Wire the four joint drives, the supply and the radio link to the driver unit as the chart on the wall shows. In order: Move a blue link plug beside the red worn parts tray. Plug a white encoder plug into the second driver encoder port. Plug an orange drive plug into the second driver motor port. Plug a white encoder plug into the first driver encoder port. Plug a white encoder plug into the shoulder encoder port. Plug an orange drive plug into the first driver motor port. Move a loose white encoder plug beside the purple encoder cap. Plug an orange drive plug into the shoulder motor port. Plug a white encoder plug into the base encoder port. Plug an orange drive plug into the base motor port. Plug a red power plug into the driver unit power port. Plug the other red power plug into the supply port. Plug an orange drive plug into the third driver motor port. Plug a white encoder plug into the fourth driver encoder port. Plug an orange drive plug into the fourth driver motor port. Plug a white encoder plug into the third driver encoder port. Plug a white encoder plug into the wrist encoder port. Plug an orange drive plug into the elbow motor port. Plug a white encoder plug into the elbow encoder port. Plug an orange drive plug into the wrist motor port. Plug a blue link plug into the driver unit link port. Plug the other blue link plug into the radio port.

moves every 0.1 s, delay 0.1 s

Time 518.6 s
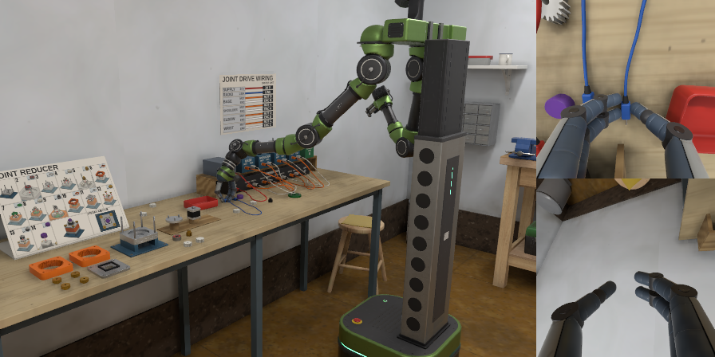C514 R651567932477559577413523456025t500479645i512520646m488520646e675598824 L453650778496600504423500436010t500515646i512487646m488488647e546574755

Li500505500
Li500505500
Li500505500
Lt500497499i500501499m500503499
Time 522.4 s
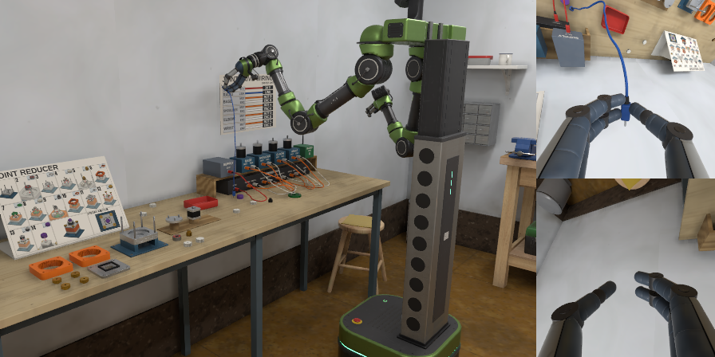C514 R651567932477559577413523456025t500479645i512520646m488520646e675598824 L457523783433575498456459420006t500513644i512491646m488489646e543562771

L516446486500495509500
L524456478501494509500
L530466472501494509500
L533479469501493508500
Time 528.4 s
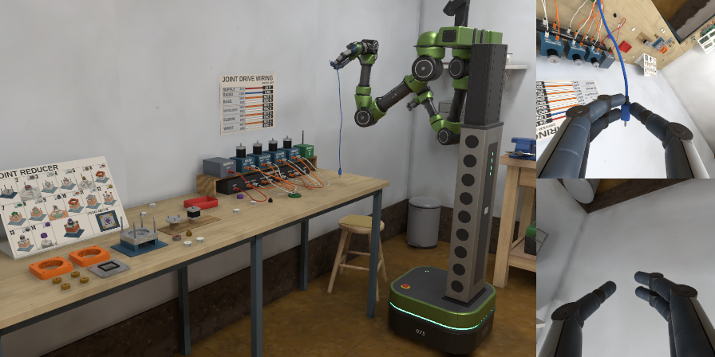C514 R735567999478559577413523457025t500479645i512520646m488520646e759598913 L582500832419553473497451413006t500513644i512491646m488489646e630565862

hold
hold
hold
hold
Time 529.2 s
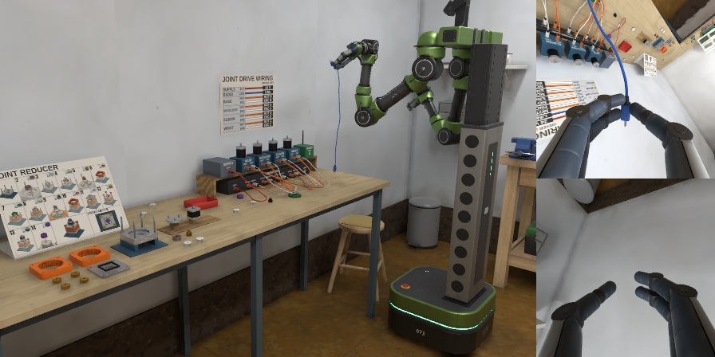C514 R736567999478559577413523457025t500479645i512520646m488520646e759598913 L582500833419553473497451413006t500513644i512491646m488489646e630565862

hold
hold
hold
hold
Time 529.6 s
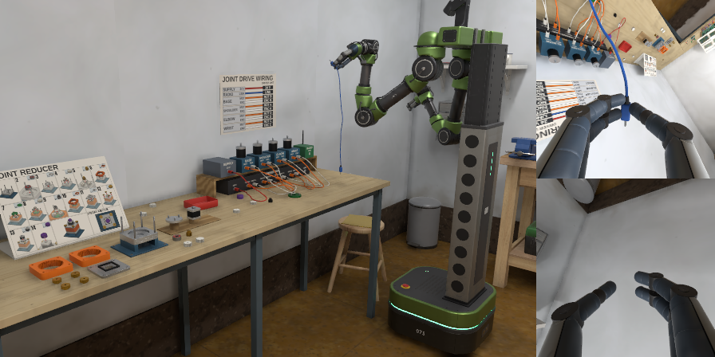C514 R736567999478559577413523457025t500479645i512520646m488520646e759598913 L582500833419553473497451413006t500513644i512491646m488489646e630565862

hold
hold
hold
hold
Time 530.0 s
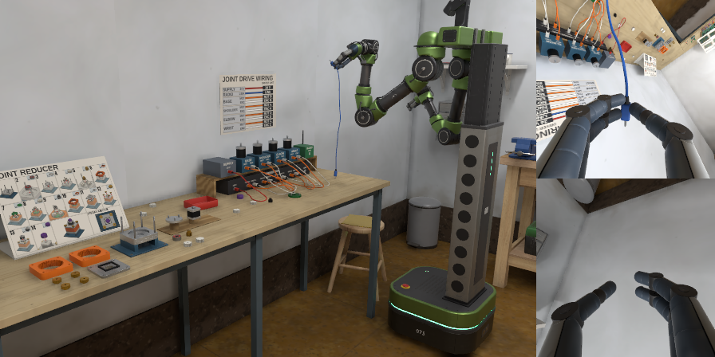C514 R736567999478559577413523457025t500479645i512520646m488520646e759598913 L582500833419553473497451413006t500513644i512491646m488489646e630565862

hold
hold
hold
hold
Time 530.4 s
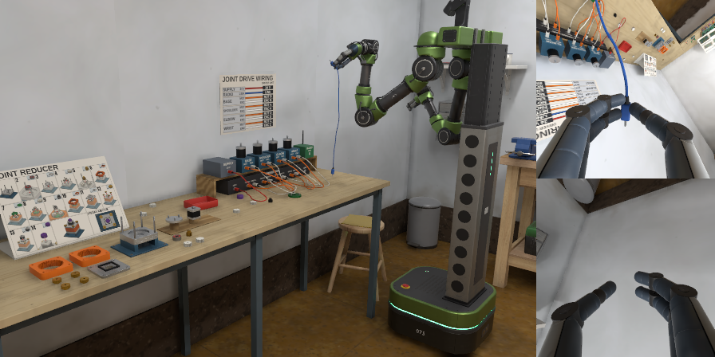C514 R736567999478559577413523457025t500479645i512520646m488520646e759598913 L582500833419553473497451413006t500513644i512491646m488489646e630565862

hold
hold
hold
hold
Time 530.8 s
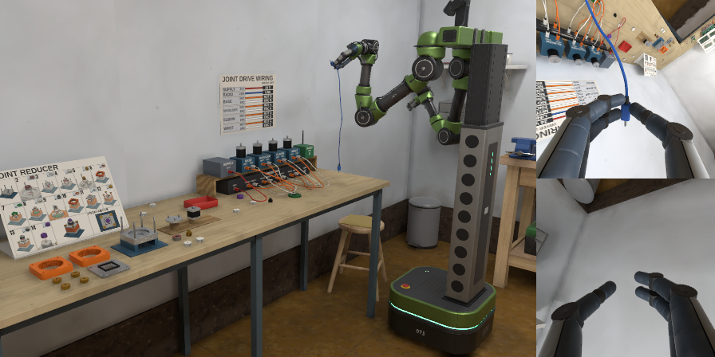C514 R736567999478559577413523457025t500479645i512520646m488520646e759598913 L582500833419553473497451413006t500513644i512491646m488489646e630565862

hold
hold
hold
hold
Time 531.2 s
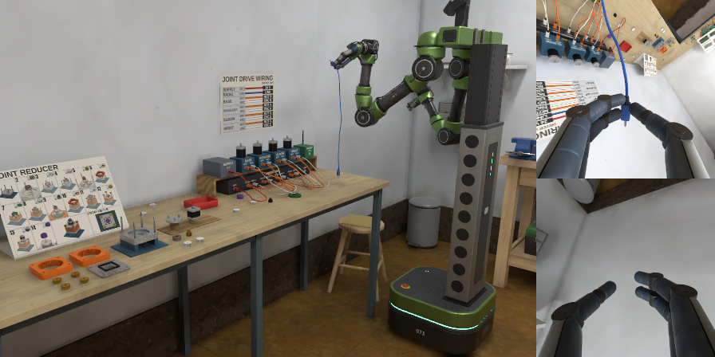C514 R736567999478559577413523457025t500479645i512520646m488520646e759598913 L582500833419553473497451413006t500513644i512491646m488489646e630565862

hold
hold
hold
hold
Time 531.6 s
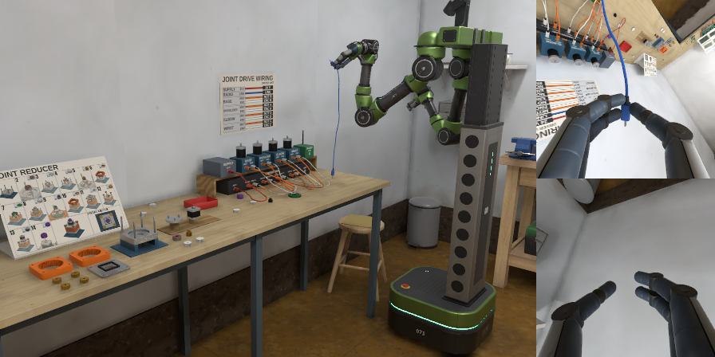C514 R736567999478559577413523457025t500479645i512520646m488520646e759598913 L582500833419553473497451413006t500513644i512491646m488489646e630565862

hold
hold
L498499495
L494499490501501500500
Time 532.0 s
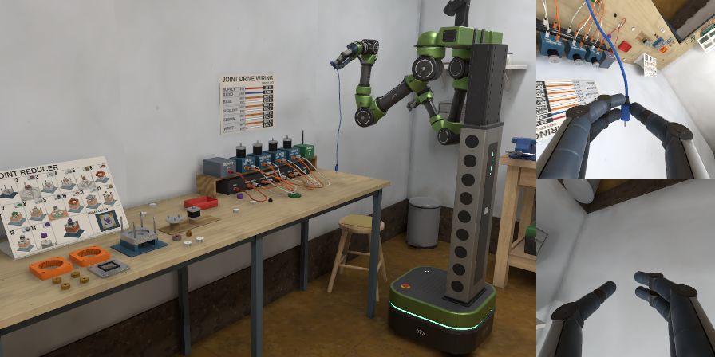C514 R736567999478559577413523457025t500479645i512520646m488520646e759598913 L582500833419553473497451413006t500513644i512491646m488489646e630565862

L488499483501500499500
L485500478501499497500
L484500477501498497500
L486500479
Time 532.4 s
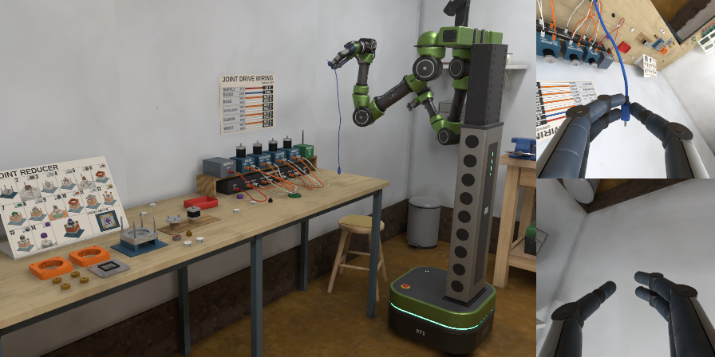C514 R736567999477559577413523457025t500479645i512520646m488520646e759598913 L578500828420554474497452412006t500513644i512491646m488489646e626564857

L490499485501500499500
L494499489502502500500
L493503488502502499500
L489508484502500498500
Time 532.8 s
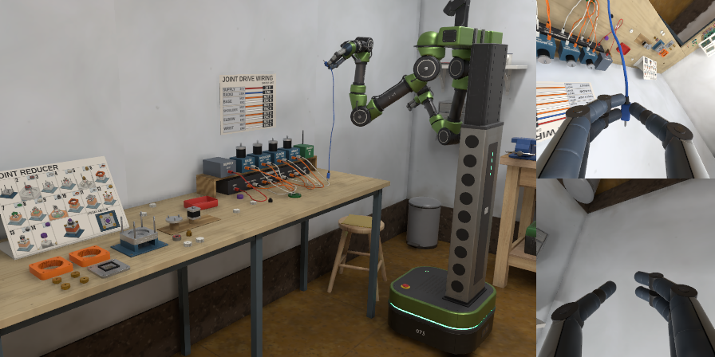C514 R736567999478559577413523457025t500479645i512520646m488520646e759598913 L573500822421556475495454411006t500513644i512491646m488489646e621563851

L484518479501498494500
L482528477500497491500
L486540482500498490500
L493548490501500490500
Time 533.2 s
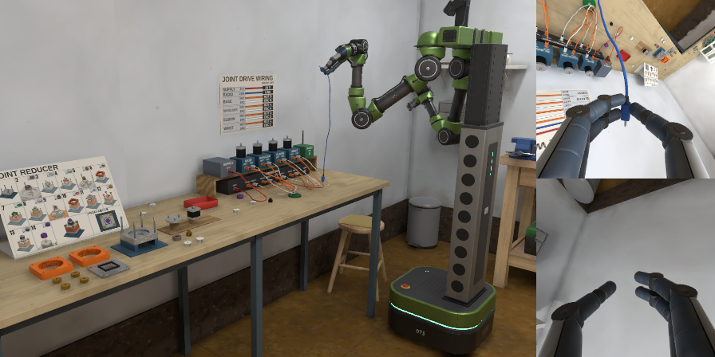C514 R736567999477559577413523457025t500479645i512520646m488520646e759598913 L567508815427563474494455411006t500513644i512491646m488489646e620565843

L503553502503503491500
L511553513504505492500
L518551521504507493500
L521549526504507493500
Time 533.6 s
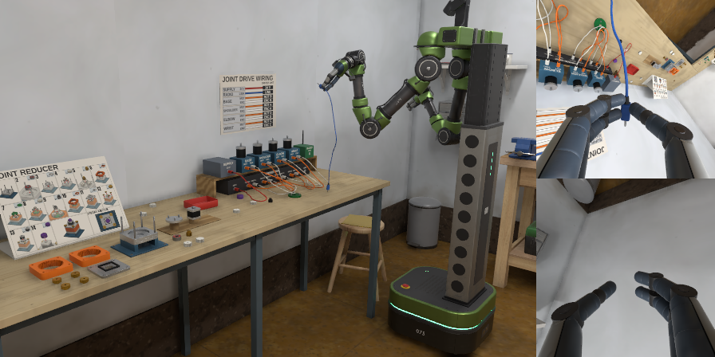C514 R735567999478559577413523457025t500479645i512520646m488520646e759598913 L568527816433571479485459410006t500513644i512491646m488489646e630576837

L521547528504508493500
L520547530504508492500
L519547531503508491500
L518547532502507490500
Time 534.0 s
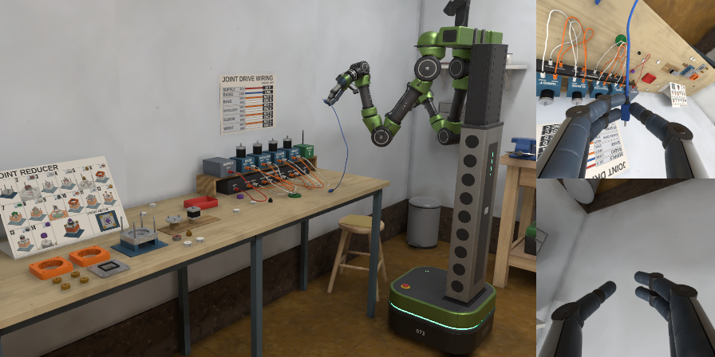C514 R736567999478559577413523457025t500479645i512520646m488520646e759598913 L576545827438578488473465410006t500513644i512491646m488489646e645586837

L516547533502507489500
L515547534501507489500
L514547535501508489500
L513546535501508489500
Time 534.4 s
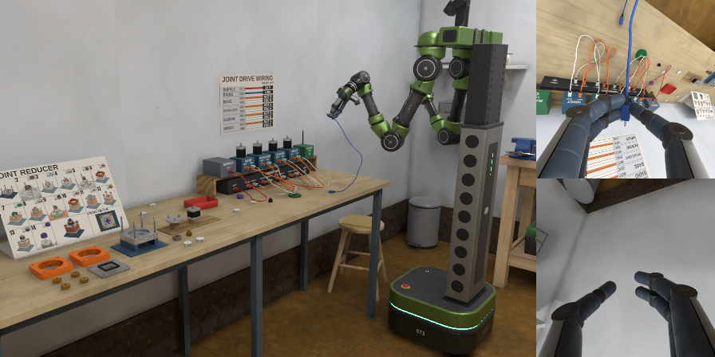C514 R736567999478559577413523457025t500479645i512520646m488520646e759598913 L581563840448585494461470413006t500513644i512491646m488489646e658592836

L511546535500508489500
L508545535500507489500
L506545536499507490500
L504545536499507490500
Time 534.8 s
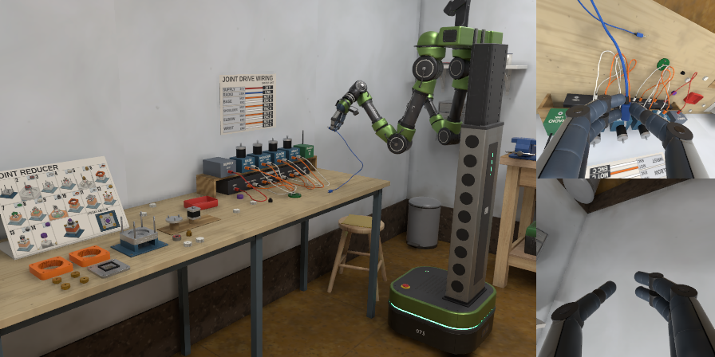C514 R736567999478559577413523457025t500479645i512520646m488520646e759598913 L585580853460592498450476417006t500513644i512491646m488489646e666595835

L501545536499507490500
L499545535500506490500
L496544535500505491500
L493544535500505492500
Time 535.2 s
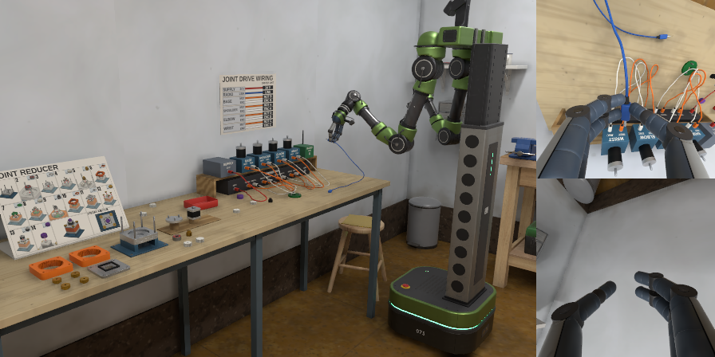C514 R736567999478559577413523457025t500479645i512520646m488520646e759598913 L586595865470595499441481421006t500513644i512491646m488489646e668595836

L490543535500506492500
L489543535500506492500
L486541535500505493500
L484541535500504493500
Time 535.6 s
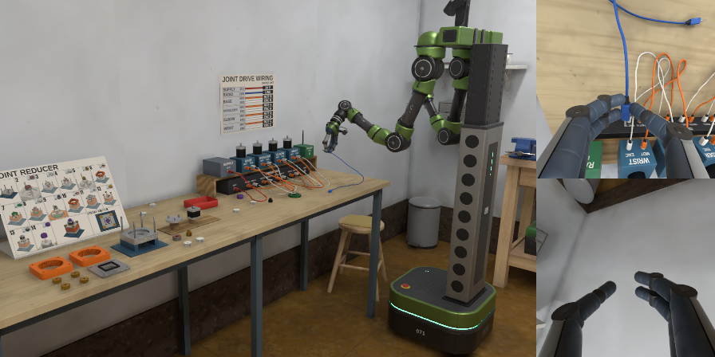C514 R736567999478559577413523457025t500479645i512520646m488520646e759598913 L582613879482598499434487426006t500513644i512491646m488489646e665594840

L481540536501504493500
L479540536501504492500
L478542533501503492500
L479542529501503491500
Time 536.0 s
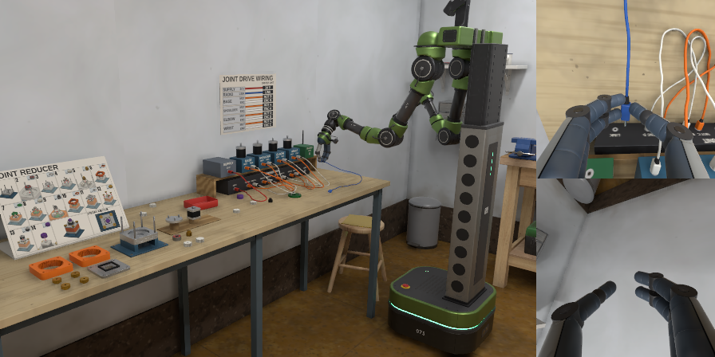C514 R736567999478559577413523457025t500479645i512520646m488520646e759598913 L576629893492600500429494429006t500513644i512491646m488489646e658589848

L482539522
L486533517501501497500
L491525511501500499500
L495516507
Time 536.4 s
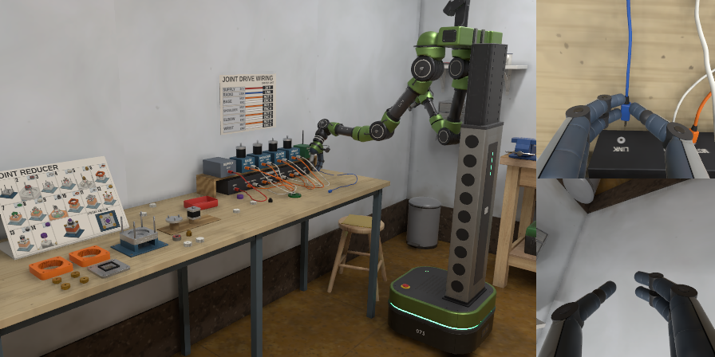C514 R736567999478559577413523457025t500479645i512520646m488520646e759598913 L569643901500600500428500431006t500513644i512491646m488489646e648582856

L498508503
hold
hold
hold
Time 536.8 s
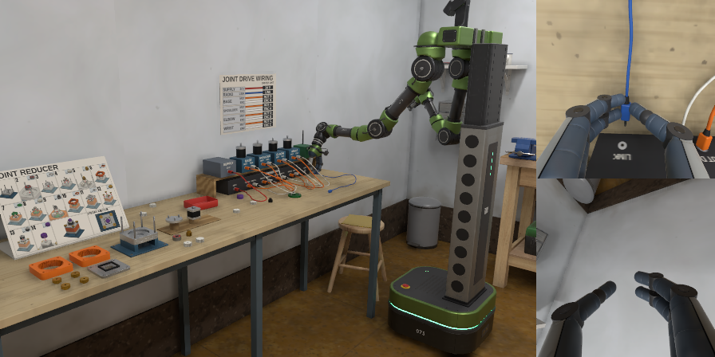C514 R736567999478559577413523457025t500479645i512520646m488520646e759598913 L569646903500600501428500431006t500513644i512491646m488489646e646580858

hold
hold
L500499499
hold
L500499500
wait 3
L498498502
L495498506
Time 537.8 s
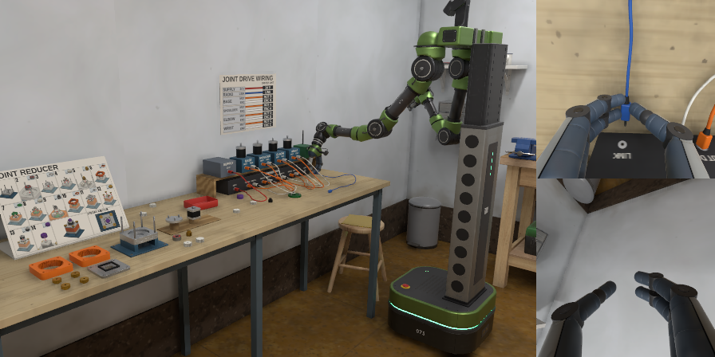C514 R736567999478559577413523457025t500479645i512520646m488520646e759598913 L568646903499600501428500431006t500513644i512491646m488489646e646579858

L491497510501500501500
L489498513
L488498513501501501500
L490498510
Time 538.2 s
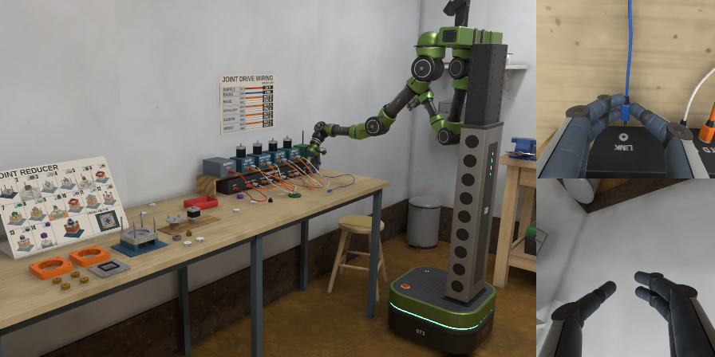C514 R736567999478559577413523457025t500479645i512520646m488520646e759598913 L565646906499600501428500431006t500513644i512491646m488489646e643576861

L493498506
L495498504
L496499503
L497499503
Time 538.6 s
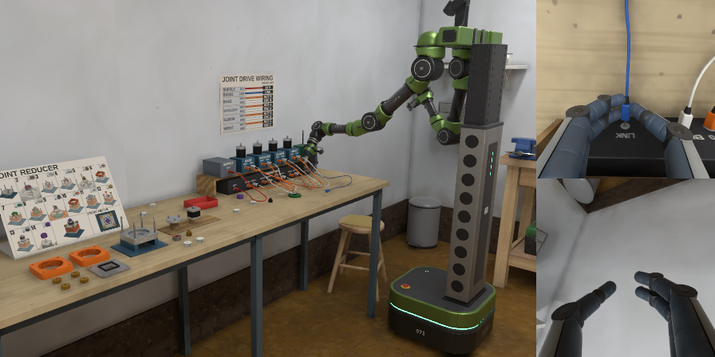C514 R736567999478559577413523457025t500479645i512520646m488520646e759598913 L562646910499600501427500431006t500513644i512491646m488489646e639571864

L498499502
L499499501501500501500
hold
hold
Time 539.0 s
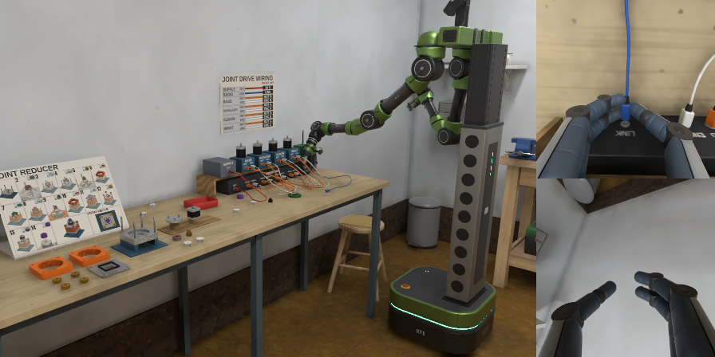C514 R736567999477559577413523457025t500479645i512520646m488520646e759598913 L561646910499600501427500431006t500513644i512491646m488489647e638569866

hold
L498498502502500502500t500487494i500511495m500512495
L497498503503500503500
L496498504505500504500
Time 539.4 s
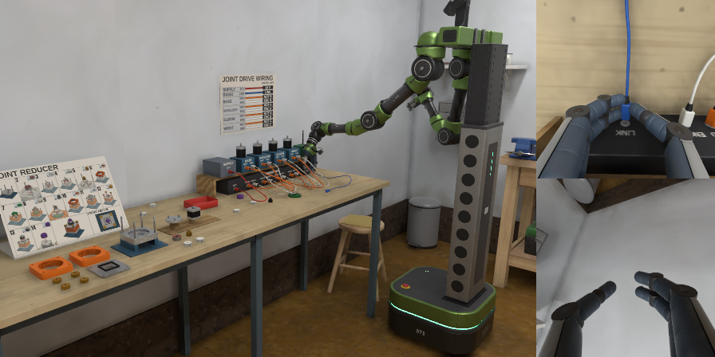C514 R736567999477559577413523457025t500479645i512520646m488520646e759598913 L561646911497600503427500431006t500513644i512491646m488489647e638570865

L496498503505500505500
L495497504505500505500
L494496505504500504500
L493496506
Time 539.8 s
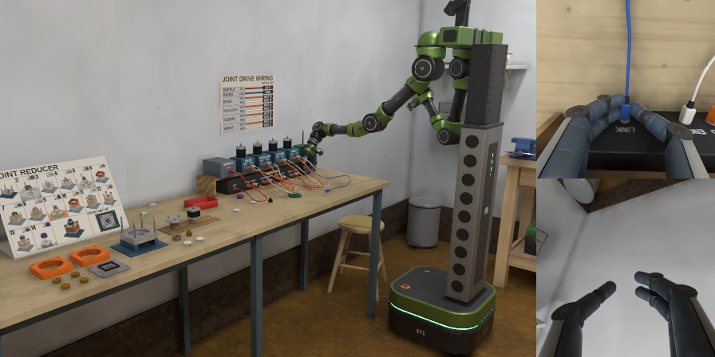C514 R736567999477559577413523457025t500479645i512520646m488520646e759598913 L560646911493599507427500431006t500513644i512491646m488488647e640573863

L492496507
L493496507
hold
L495496505502500502500
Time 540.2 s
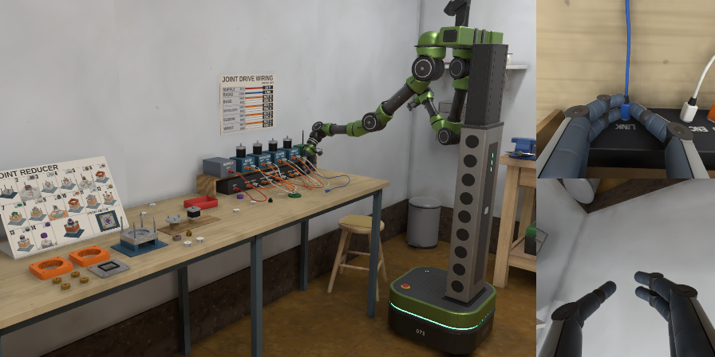C514 R736567999477559577413523457025t500479645i512520646m488520646e759598913 L560646912493599508427500431006t500512644i512490646m488488647e640572864

L495497504
L497498502
L499498501
L500498500
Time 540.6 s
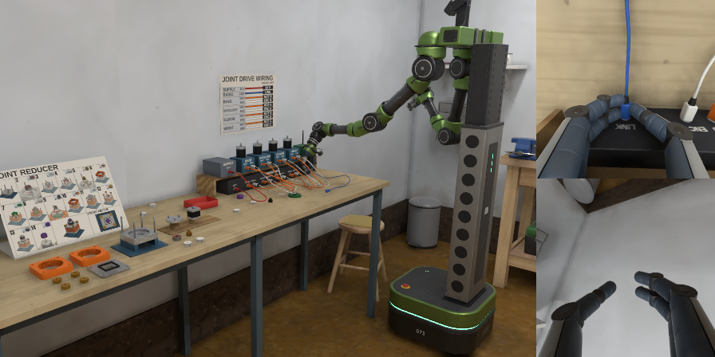C514 R736567999477559577413523457025t500479645i512520646m488520646e759598913 L560646912492599509428500431006t500512644i512490646m488488647e640572864

L501499499
hold
hold
hold
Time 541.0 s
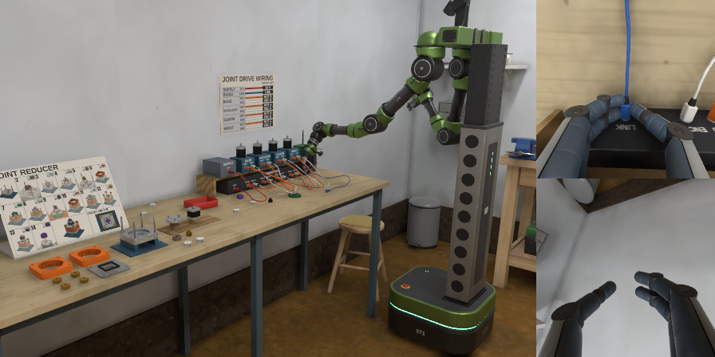C514 R736567999478559577413523457025t500479645i512520646m488520646e759598913 L560646912491599509428500431006t500512644i512491646m488488647e641574862

Lt500489495i500510496m500510495
Lt500497498i500502498m500503497
Lt500505501i500493500m500495499
Lt500508502i500490501m500492500
Lt500509502i500489501m500492501
Lt500506501i500493501
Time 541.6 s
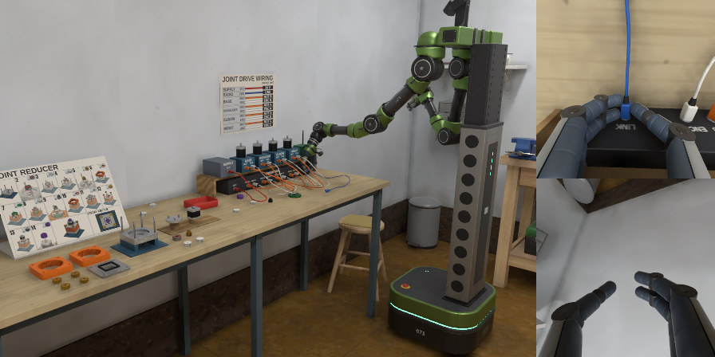C514 R736567999478559577413523457025t500479645i512520646m488520646e759598913 L560646912491599510427500431014t500516644i512486646m488485646e641574862

Lt500502500i500497500m500498500
hold
L503494497
L506484494
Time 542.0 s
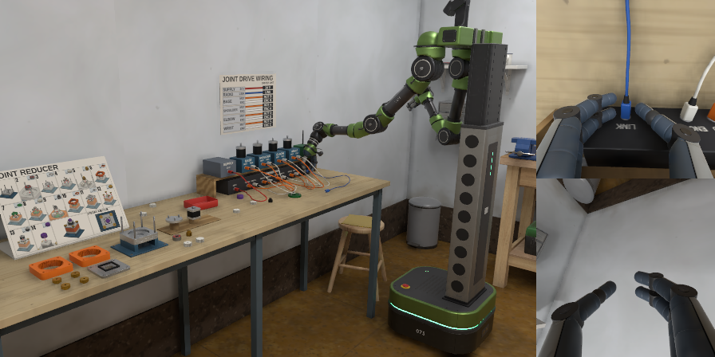C514 R736567999478559577413523457025t500479645i512520646m488520646e759598913 L560646912491599510427500431025t500522645i512479646m488480646e641574862

L512472488501500501500
L519461481504500504500
L526455476507500506500
L530452472508500508500
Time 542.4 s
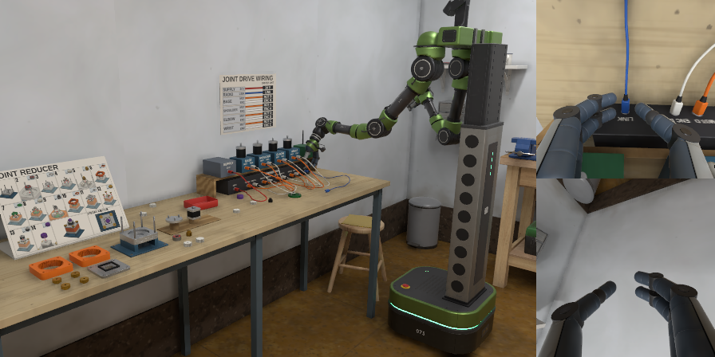C514 R736567999478559577413523457025t500479645i512520646m488520646e759598913 L563637909489599511427500431025t500522645i512479646m488480646e647581857

L532453470508500508500i500501500
L534456468508500508500
L535459467509500508500
L537462466509500508500
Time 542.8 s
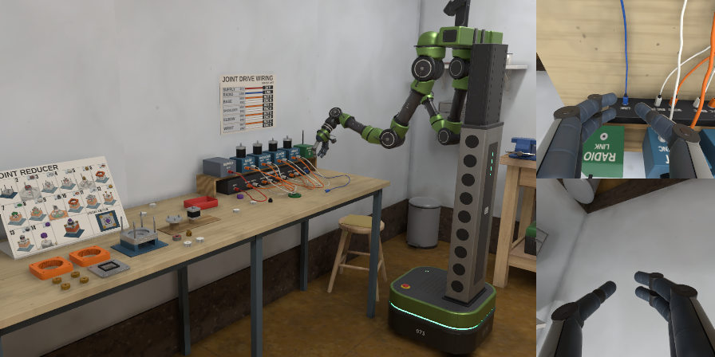C514 R736567999477559577413523457025t500479645i512520646m488520646e759598913 L574620899479595522427500431024t500522645i512480646m488480646e661591844

L538464465509500508500
L539466464508500508500
L536471466507500507500
L530477472505500504500
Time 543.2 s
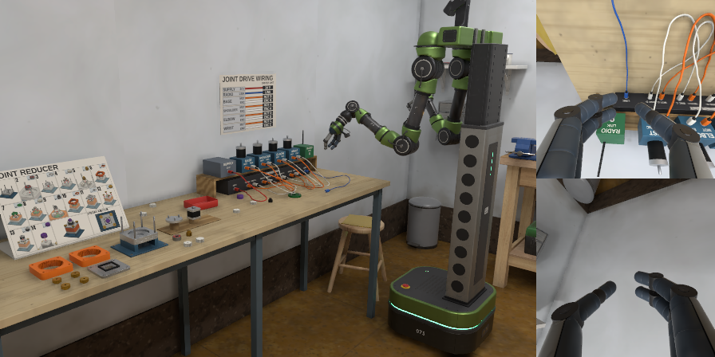C514 R736567999477559577413523457025t500479645i512520646m488520646e759598913 L587607886469589532427500431024t500522645i512480646m488480646e675597831

L520484481
L510492490
L504497496500500500500
L501500499
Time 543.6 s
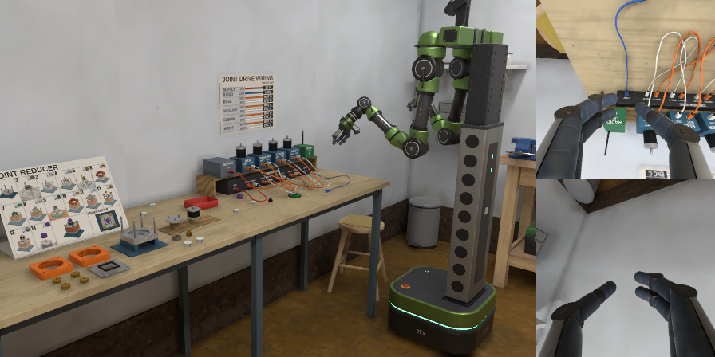C514 R736567999477559577413523457025t500479645i512520646m488520646e759598913 L595600879466587536427500431024t500522645i512480646m488480646e683598825

hold
hold
hold
hold
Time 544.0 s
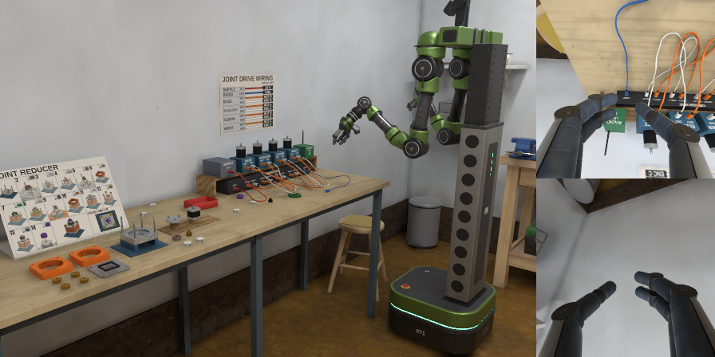C514 R736567999477559577413523457025t500479645i512520646m488520646e759598913 L595600879466587536428500431024t500522645i512480646m488480646e683599825

B500504500
B500512500
B500522500
B500531500
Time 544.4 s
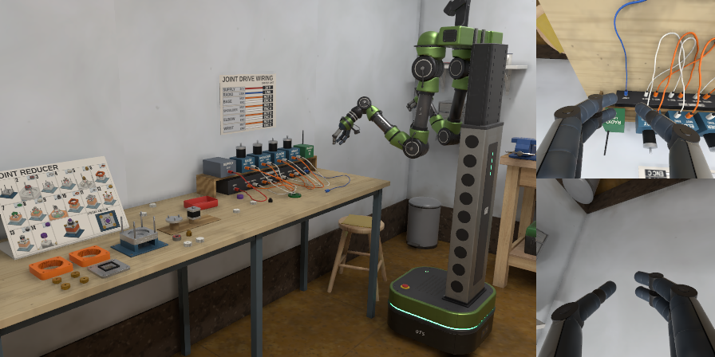C514 R735568999477560577413523457025t500479645i512520646m488520646e757598912 L594600878466587536428500431024t500522645i512480646m488480646e682599823

B500539500
B500546500
B500552499
B500558499
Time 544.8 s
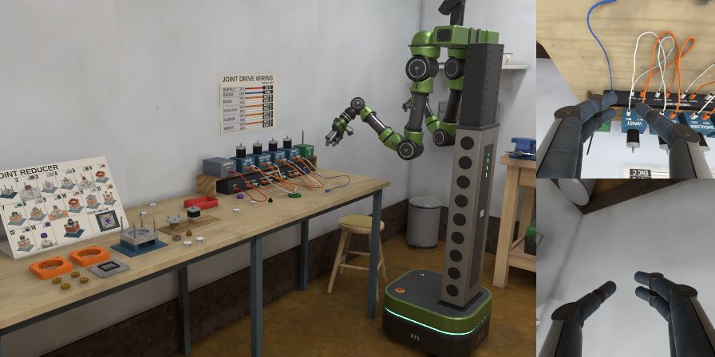C514 R723567999477559577413523457025t500479645i512520646m488520646e746598900 L582600865466587536428500431024t500522645i512480646m488480646e671599811

B500562500
B500565500
B500567500
B500568500
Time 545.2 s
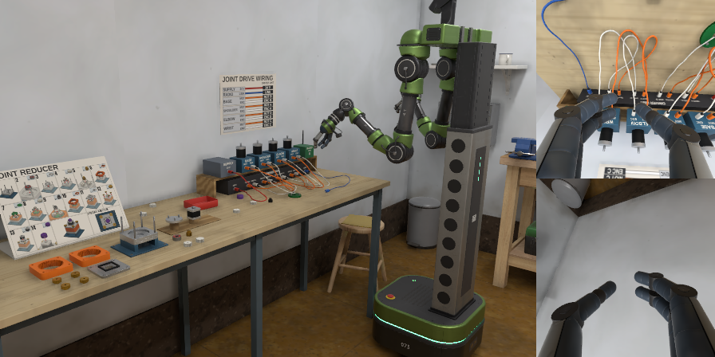C514 R705567988478559577413523457025t500479645i512520646m488520646e728598880 L564600846466587536427500431024t500522645i512480646m488480646e652599792

B500568500
B500566499
B500563499
B500559500
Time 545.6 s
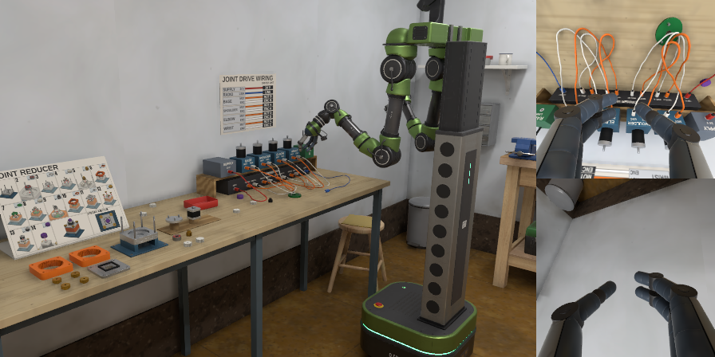C514 R685567966478559577413523457025t500479645i512520646m488520646e708598859 L544600824466587536427500431024t500522645i512480646m488480646e632599770

B500554500
B500548500
B500541500
B500533500
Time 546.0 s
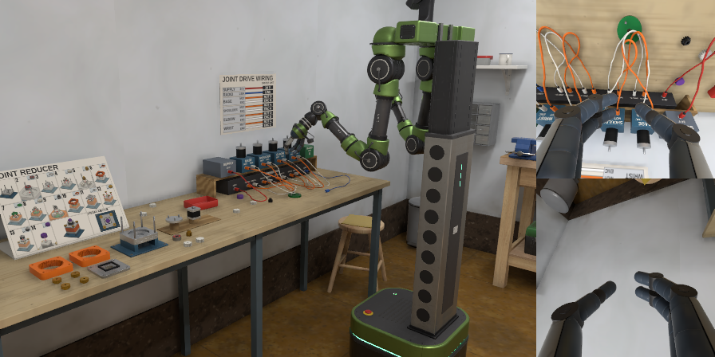C514 R670567950478559577413524457025t500479645i512520646m488520646e691598841 L529601808466587537427501431024t500522645i512480646m488480646e616599753

B500524500
B500515500
B500507500
hold
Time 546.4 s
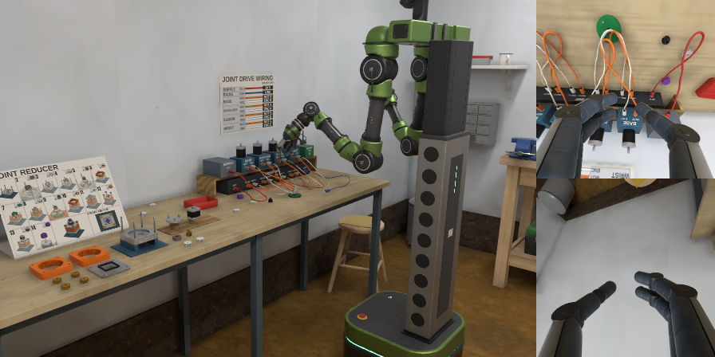C514 R660567940478559577413524457025t500479645i512520646m488520646e683598833 L519601798466587537427501431024t500522645i512480646m488480646e608599745

hold
hold
hold
hold
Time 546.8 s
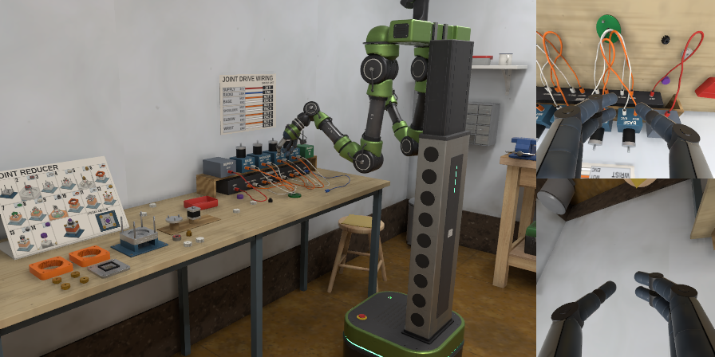C514 R661567941478559577413523457025t500479645i512520646m488520646e683598833 L520600799466587536427500431024t500522645i512480646m488480646e608599744

hold
hold
hold
R495504491 L495492492
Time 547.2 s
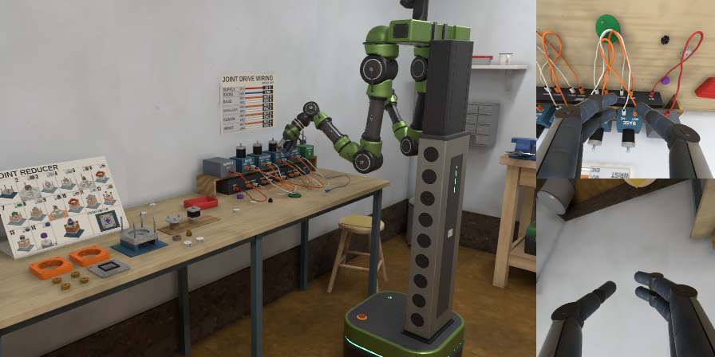C514 R660567940478559577413523457025t500479645i512520646m488520646e683598833 L519600798466587536427500431024t500522645i512480646m488480646e607599744

R488510481500499499500 L488485482500499501500
R479516469499494497500 L480475471501495506500
R475520461497488493500 L475469463501491512500
R472522457496483491500 L473465459501488516500
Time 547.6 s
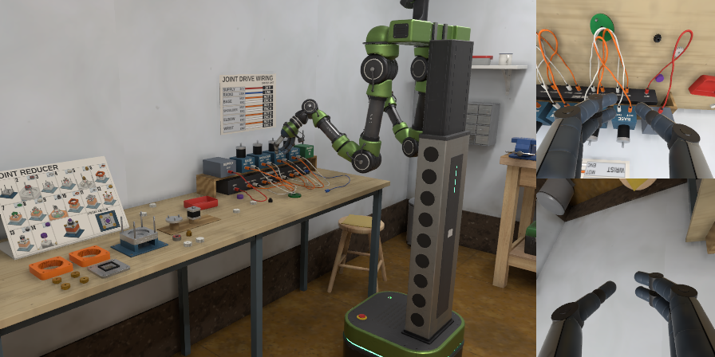C514 R657570935477560577414524455025t500479645i512520646m488520646e685598827 L516596794464586536429499430024t500522645i512480646m488480646e606598745

R472523456496481490500 L473464458501486517500
R471523457495481490500 L472464459500486517500
R471524457495481490500 L471464459500486518500
R470523457495481490500 L471465459500486518500
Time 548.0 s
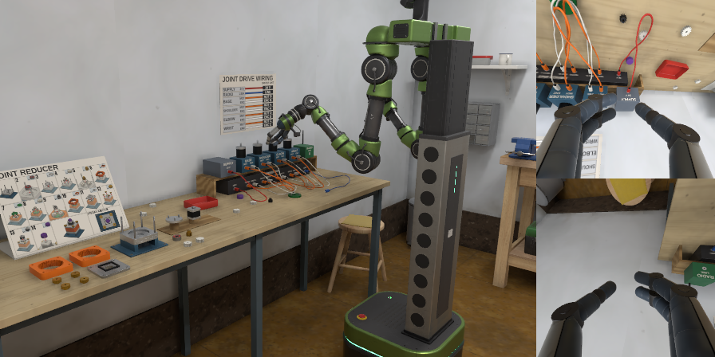C514 R646579919469567567429531437025t500479645i512520646m488520646e692599815 L505583779442576530442487420024t500522645i512480646m488480646e605598744

R470523456495480490500 L473466460501487517500
R470521456496480490500 L477470466501490513500
R470521456496480490500 L482476473500493508500
R470521456495481490500 L489485484
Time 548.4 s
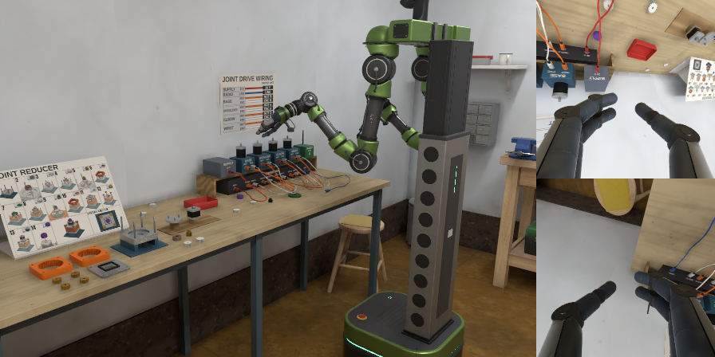C514 R634587903464575555451535420025t500479645i512520646m488520646e700598810 L494571764424562520458478412024t500522645i512480646m488480646e602598744

R470521456495481490500
R469520456495481490500 L500498498500500501500
R469519456495481490500
R469519456495481490500
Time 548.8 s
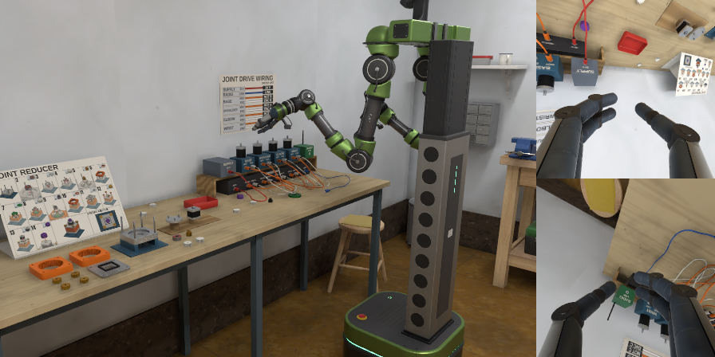C514 R623595887463583542476536410025t500479645i512520646m488520646e705597811 L491567761422560518462477411024t500522645i512480646m488480646e599598745

R469519456495481490500
R468520455494481490500
R468519455494481490500
R468519456495481490500
